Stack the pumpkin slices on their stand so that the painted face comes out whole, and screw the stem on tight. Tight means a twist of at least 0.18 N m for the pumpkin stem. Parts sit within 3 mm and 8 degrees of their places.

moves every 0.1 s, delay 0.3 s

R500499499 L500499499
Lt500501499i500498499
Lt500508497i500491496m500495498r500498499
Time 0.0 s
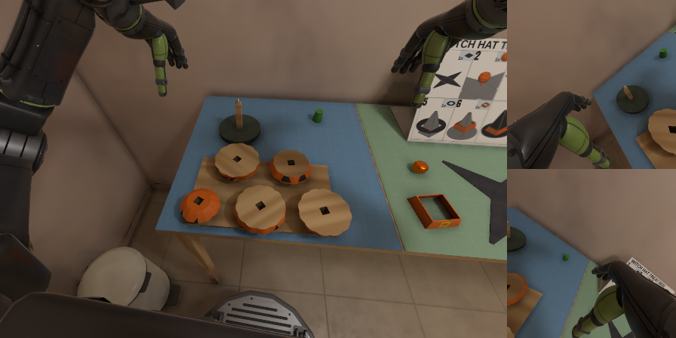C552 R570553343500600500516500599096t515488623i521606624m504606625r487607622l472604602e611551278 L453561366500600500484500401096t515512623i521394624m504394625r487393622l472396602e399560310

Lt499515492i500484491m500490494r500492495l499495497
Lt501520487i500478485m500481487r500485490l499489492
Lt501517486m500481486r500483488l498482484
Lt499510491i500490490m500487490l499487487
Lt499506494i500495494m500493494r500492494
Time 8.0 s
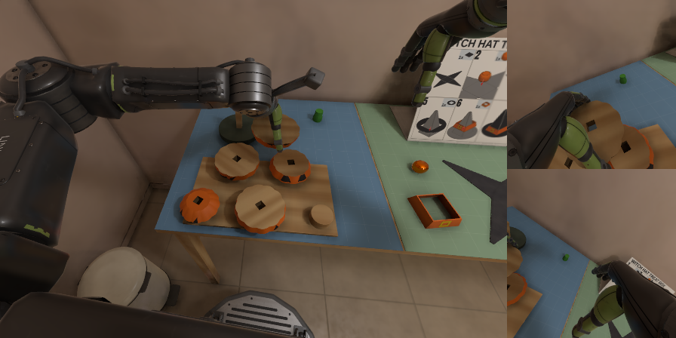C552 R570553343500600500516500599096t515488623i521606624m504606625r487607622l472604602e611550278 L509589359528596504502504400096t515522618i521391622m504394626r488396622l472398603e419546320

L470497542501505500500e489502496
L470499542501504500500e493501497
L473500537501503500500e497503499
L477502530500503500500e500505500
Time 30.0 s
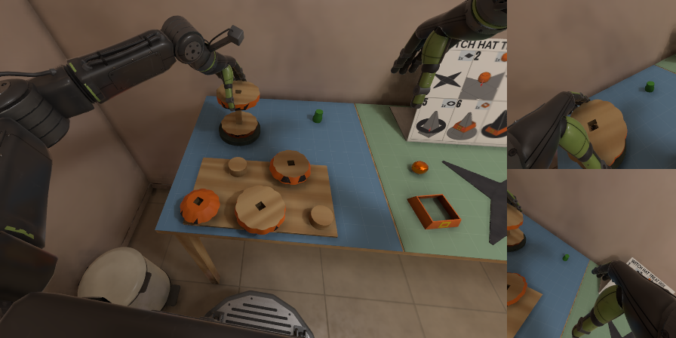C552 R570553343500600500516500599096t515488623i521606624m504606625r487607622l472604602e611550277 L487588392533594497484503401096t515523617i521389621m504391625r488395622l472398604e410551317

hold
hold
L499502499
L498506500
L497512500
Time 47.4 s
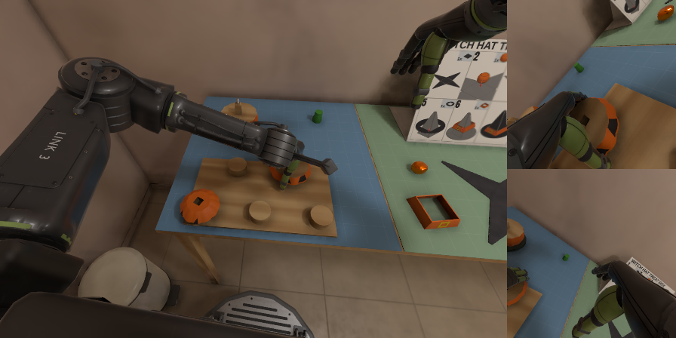C552 R570554343500600500516500599096t515488623i521606624m504606625r487607622l472604602e611550278 L524620344502600505456505410096t516514621i521388621m504392625r488394622l472399604e439547324

L498477501
L495468504
L487462513500502500500t498492501i499509503r500501500
L478463522500504500500e474478493
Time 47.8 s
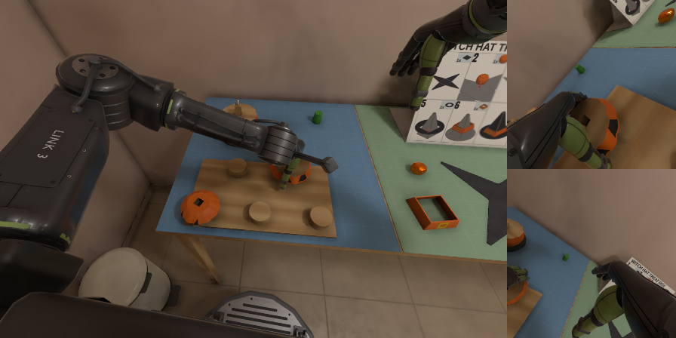C552 R570555343500600500516500599096t515488623i521606624m504606625r487607622l472604602e611551277 L523616345502600505456505410096t516515621i521389621m504393625r488395622l472398604e438544324

L474467530499504500500e472481492
L473470533499504500500e475487492
L473471534500504500500t497494501e477491492
L472474534500505500500e479494493
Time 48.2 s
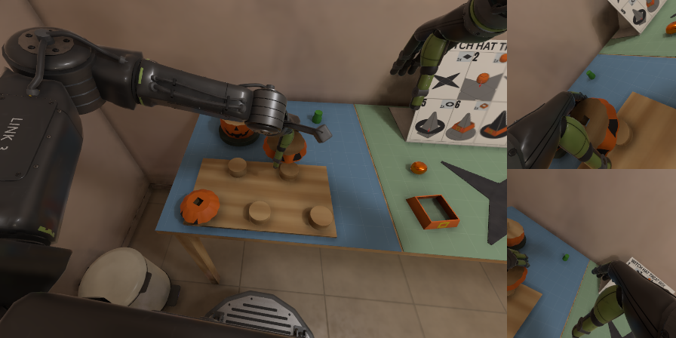C552 R570554343500600500516500599096t515488623i521606624m504606625r487607622l472604602e611550278 L516601354502600504452504412096t516514621i521389621m504392625r488394622l472398604e429534321

L470478536500505500500e481498494
L468482538500504499500e485502496
L468491538500504500500e489508498
L468495538500504500500e494510500
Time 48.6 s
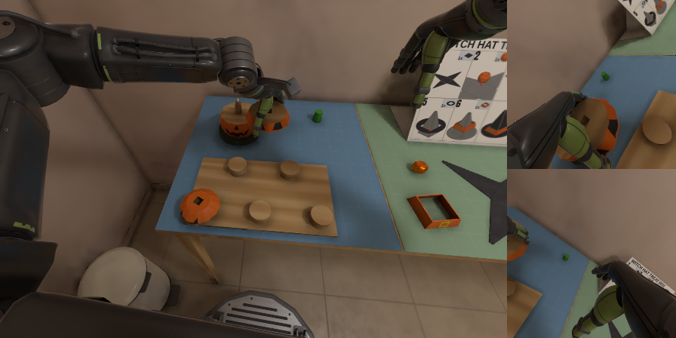C552 R570553343500600500516500599096t515488623i521606624m504606625r487607622l472604602e611550277 L505590369502600503446504416096t515514621i521389621m504393625r488394622l472398604e419531318

L472498535500503500500
L475498530501503500500
L483498520
L489499511500501500500
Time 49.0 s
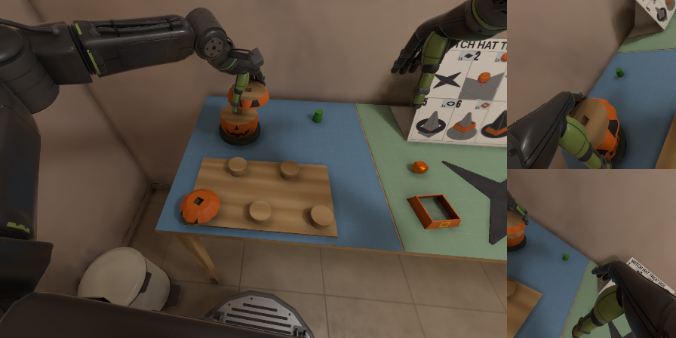C552 R570553343500600500516500599096t515488623i521606624m504606625r487607622l472604602e611550277 L491587388502600502442503419096t515514621i521389621m503393625r488394622l472398604e416535318

L495499504
hold
L500499499
hold
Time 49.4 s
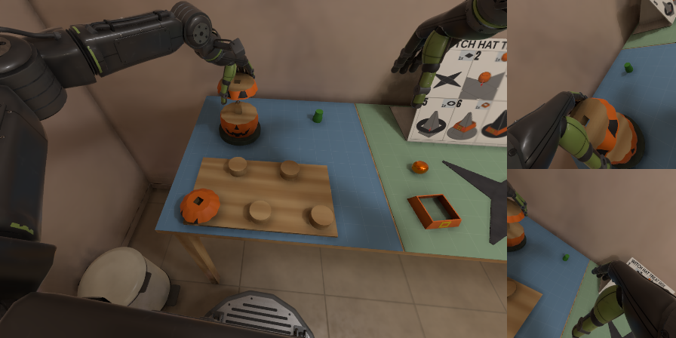C552 R570553343500600500516500599096t515488623i521606624m504606625r487607622l472604602e611550277 L487587392503600502440503420096t515514621i521389621m503393625r488394622l472398604e417537318

Li499510504m501508502r500502500
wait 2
L500499498
hold
L500498499
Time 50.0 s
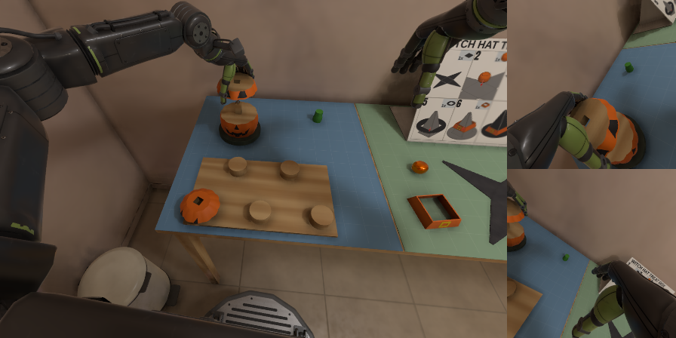C552 R570553343500600500516500599096t515488623i521606624m504606625r487607622l472604602e611550277 L487587393503600502440503420096t515514621i521389621m504393625r488395622l472398604e417537318

L500498499
Lt499493502m501508501r501502501
L500501499
L500504499
L500510498
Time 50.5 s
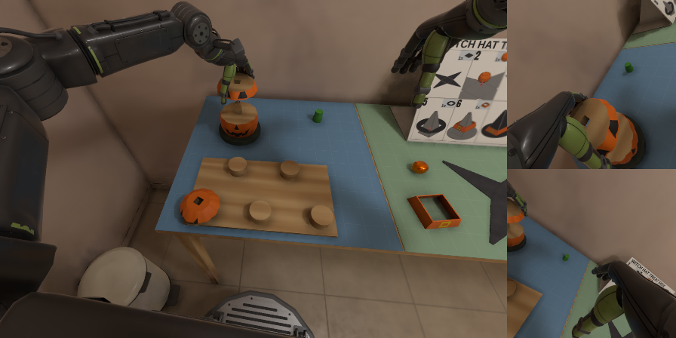C552 R570553343500600500516500599096t515488623i521606624m504606625r487607622l472604602e611550277 L487587392503600502440503420096t515515621i521389622m504393625r488395622l472398604e417537318

L500517498499500498500i499509502m501506501r500500499
L500520498
L500520498499500498500
L500517498i499508503r500503501e501507501
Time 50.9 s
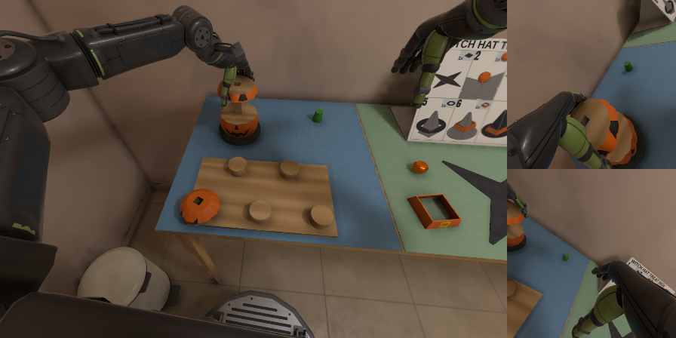C552 R570553343500600500516500599096t515488623i521606624m504606625r487607622l472604602e611550277 L487592392503600502440503420096t515516621i521390622m504394625r488396622l472398604e416540319

L499514499e502504501
L500511499
L500513499
L500512500
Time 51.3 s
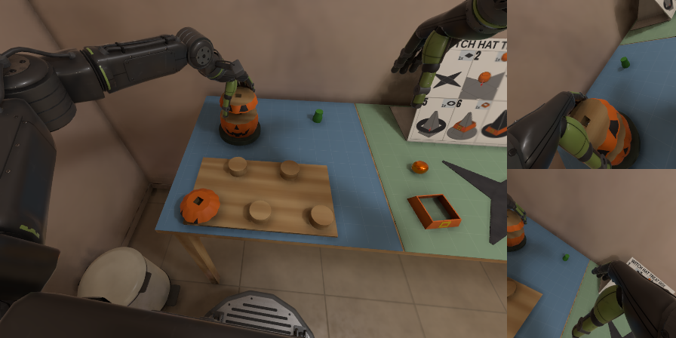C552 R570553343500600500516500599096t515488623i521606624m504606625r487607622l472604602e611550277 L487599392505600501440504420096t515516621i521390621m504393625r488396622l472398604e416543319

L500510499
L500505499
L500504498
hold
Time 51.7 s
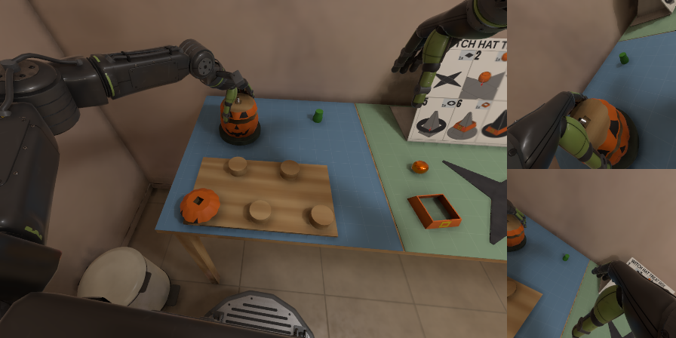C552 R570553343500600500516500599096t515488623i521606624m504606625r487607622l472604602e611550277 L487605392505600501440504420096t515516621i521390622m504393625r488396622l472398604e417546319

hold
Lt500493501i500508502m501505501r501501500
L500504498t500495501i500506502m500504501r500501500
L500505498t500498501i500502501m500501501l500499500
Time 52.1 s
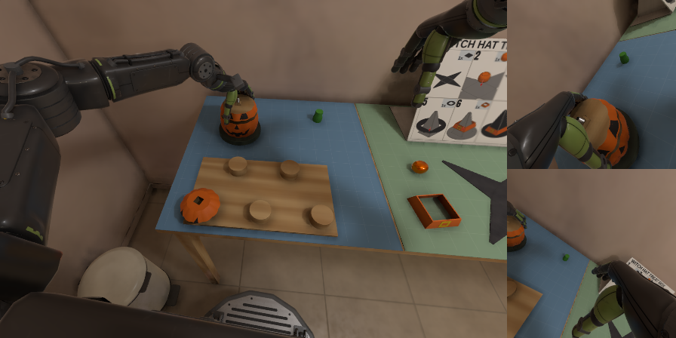C552 R570553343500600500516500599096t515488623i521606624m504606625r487607622l472604602e611550278 L487605393506600502440505420096t515516621i521390622m504393625r488396622l472398604e416546320

Lt500502499i500498499m500499499r500498500l500499499
Lt500504498i500496498m500497498r500496499l500497498
L499498498t500505497i500491494m500491493r500486493l501492495
L499492498t501508495i500494496m500492493l500488491
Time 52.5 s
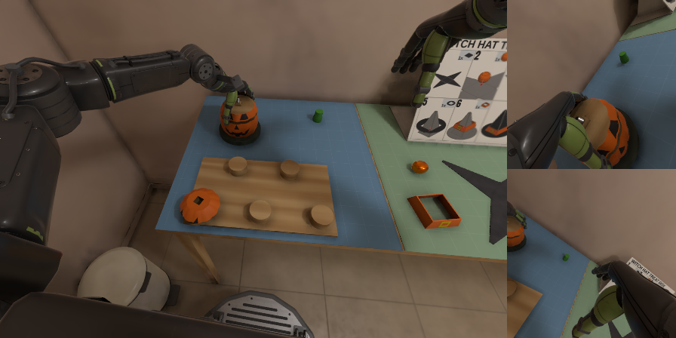C552 R570553343500600500516500599096t515488623i521606624m504606625r487607622l472604602e611550278 L487606392506600501440504420096t515518620i521389621m504391625r487396622l472398603e417546319

L500485499t500504497m500493495l500490492
L500473499t499502498m500498499l500495496
L498463498t499499500r500499499
L495459490499501499500l499497498e492480495
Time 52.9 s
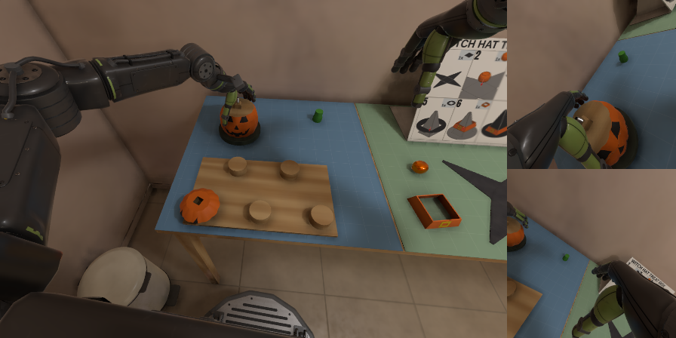C552 R570553343500600500516500599096t515488623i521606624m504606625r487607622l472604602e611550278 L487604392505600501440504420096t516525616i521382617m504382618r487382615l472388597e416545319

L493462479498503499500
L488475466498505498500
L485491455497506498500
L483501452496506498500
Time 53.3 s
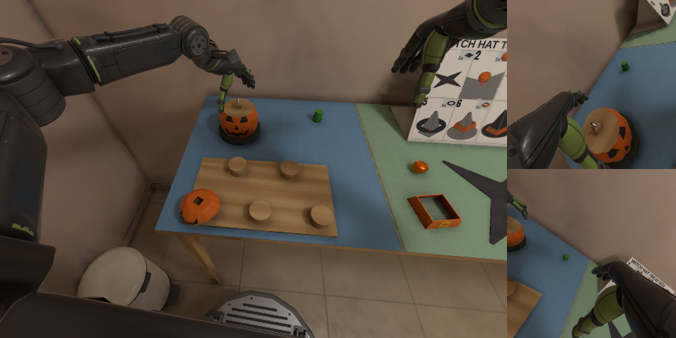C552 R570553343500600500516500599096t515488623i521606624m504606625r487607622l472604602e611550277 L485587386506600499438503422096t515524616i521382617m504382618r487381614l472385595e412538317

L483505452496507497500t500499501i500502501m500502501r500502501l500501500e466504478
L485510452496508496500t501497502i500501501m500501501e468506477
L487514453496508497500t501499501i500503502m500503502r500503502l500501501
L489516453495508497500t500498501i500499500m501500500
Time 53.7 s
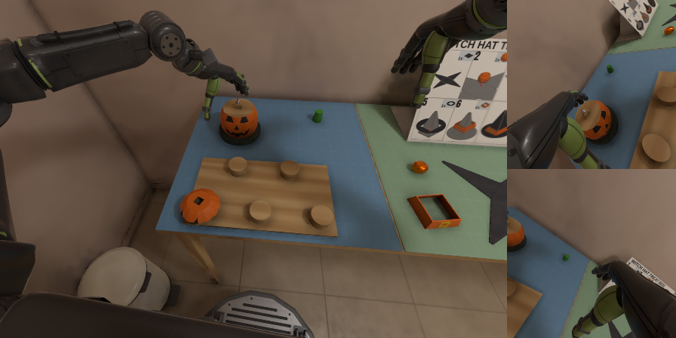C552 R570553343500600500516500599096t515488623i521606624m504606625r487607622l472604602e612550278 L479587368509599495432502427096t515524616i521383617m504382618r487382614l472386595e397538308

L490515454495508497500t500496502i500502501m500502501r500502502l499500500
L488515454496508497500t500498501i501500500m500501500
L486516452496508497500t500498501i500503502m500502501r500503502l500502502
L487515452495509496500t500501500i500504502m500503502e480508473
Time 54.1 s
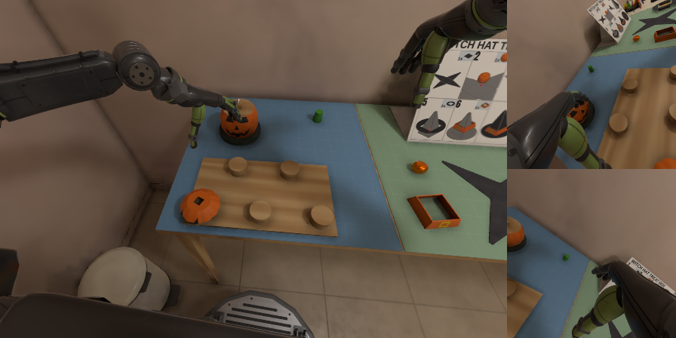C552 R570553343500600500516500599096t515488623i521606624m504606625r487607622l472604602e612550278 L474593348513598488424502435096t515521618i521384618m504384619r487384616l472388597e385543298

L489514454495509496500t500499500i500501500m500500501r500503502l500502502
L489513457496507497500t500495501i500502500m500501500
L490512461497506498500t500498501i500499500
L492507472497505498500t500495502i500502501m500502500
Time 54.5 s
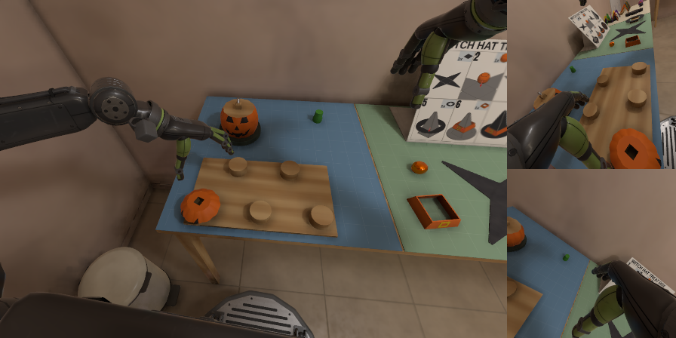C552 R570554343500600500516500599096t515488623i521606624m504606625r487607622l472604602e612551278 L468601328516597480416503446096t515520619i521388620m504386621r487387618l472391599e375547287

L495504483498503499500t500501501i500502502m500502502
Lt500499500i500499500m500499500
L500500498t500495502i500502501m500501501
Lt500499500i500501500m499500500
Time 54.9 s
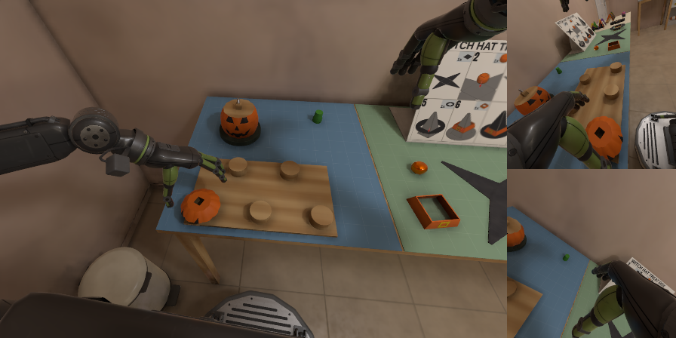C552 R570554343500600500516500599096t515488623i521606624m504606625r487607622l472604602e612551278 L464604316517596476413503451096t515515621i521388620m504388621r487389619l472391599e371550278

Lt500495502i500504502m500502501
L500499499t500492502i500505502m500503501
L500503499500501500500t500504499i500500501m500501501
L499508499
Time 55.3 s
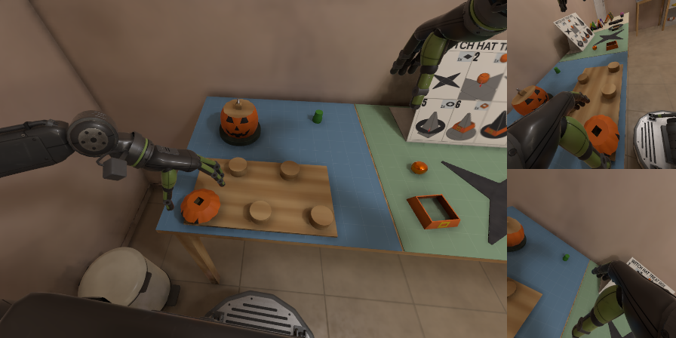C552 R570554343500600500516500599096t515488623i521606624m504606625r487607622l472604602e612551278 L464605315517595475413503451096t515513622i521390621m504388622r487389619l472391599e371550278

L499515500501501499500
L500521500t500503499
L501524500
L501523500
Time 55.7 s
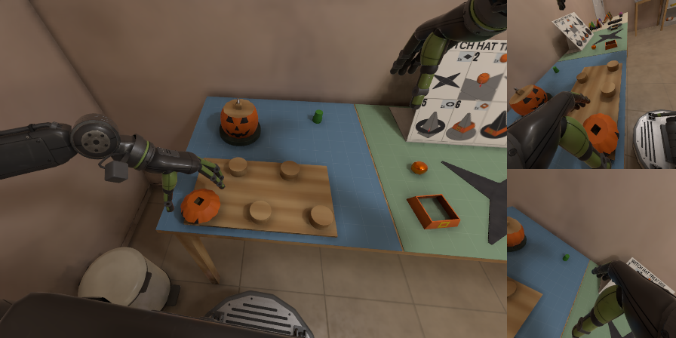C552 R570554343500600500516500599096t515488623i521606624m504606625r487607622l472604602e612551278 L464608316517595475412504453096t515516621i521390622m504389623r487389619l472391599e371551278

L501518499
L500511499t500496502i500507503m500505502r500506502l500507504
L500505499t500494503
L500502499m500505502l500505503
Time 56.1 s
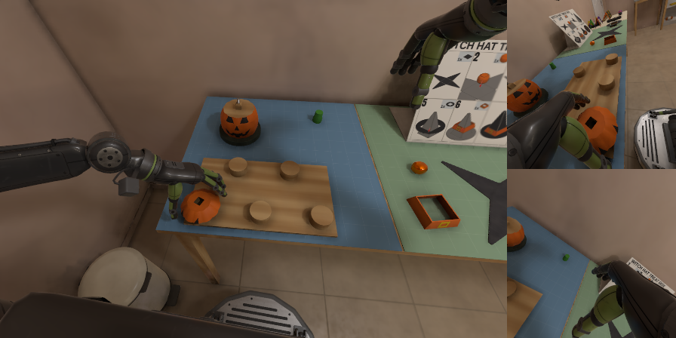C552 R570554343500600500516500599096t515488623i521606624m504606625r487607622l472604602e612551278 L464618316517595476412504453096t515517621i521390622m504389623r487389619l472391599e372553280

Lt500495502i500504501m500504501r500505501l500500501
Lt500496501i500499500m500506501r500506500
Lt500501499l501501501
Lt500501500m500505500r500505500l501504502
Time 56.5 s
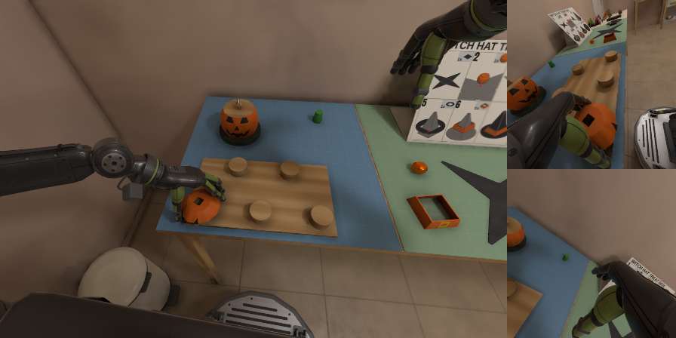C552 R570554343500600500516500599096t515488623i521606624m504606625r487607622l472604602e612551278 L464620316517595476412504453096t515511623i521396625m504395625r488395621l472397603e372554280

Li500498500m500504500r500506500l500504502
Lm500504500l500502501
Lm500505500r500505500l500498499
Lm500505500r500505500l500501501
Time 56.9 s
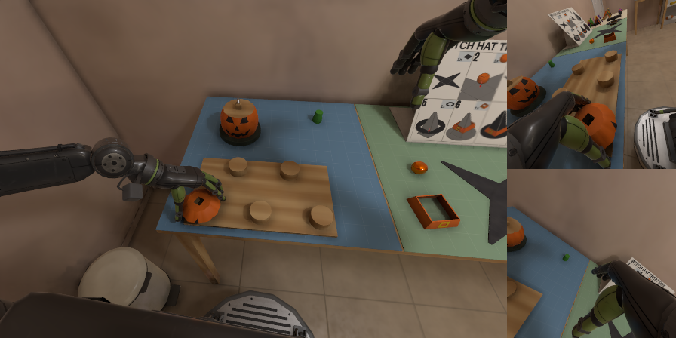C552 R570554343500600500516500599096t515488623i521606624m504606625r487607622l472604602e612551278 L464620316517595476412504453096t515512623i521394624m504401625r488403621l472400605e372554280

Lm500504500r500506500l500501501
Lm500505500r500505500l500503501
Lm500505500r500505500l500504502
Lm500505500r500505500l500501501
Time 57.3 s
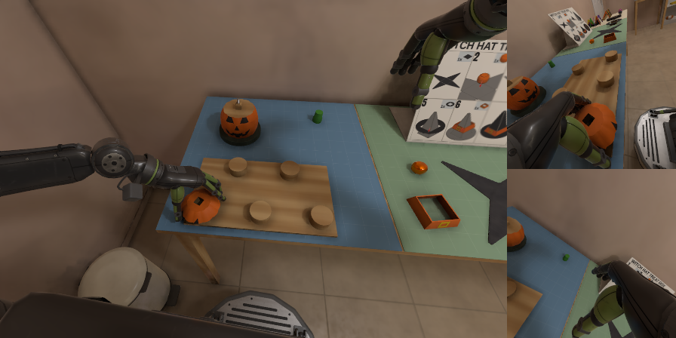C552 R570554343500600500516500599096t515488623i521606624m504606625r487607622l472604602e612551278 L464620316517595476412504453096t515512623i521395624m504407626r488410621l472402606e372554280

Lm500505500r500505500
Lt500497501i500502501m500500499r500494500l500503501
Lt500492502i500505501m500500499
Lt500487503i500507502m500501500
